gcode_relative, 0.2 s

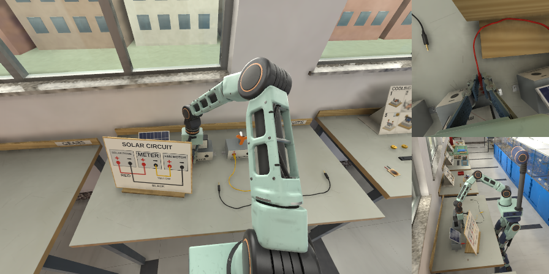R 513 156 56, -13 7 -99, 0 100 7, 11. Base. Camera 0 128 728, 70 -6 -71, -9 -100 0

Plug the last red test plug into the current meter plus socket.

G91 G1 X9.0 Y0.0 Z-0.7 A0.0 B0.0 C0.0 S5.2
M100 (base) -0.4 -0.1 0.0
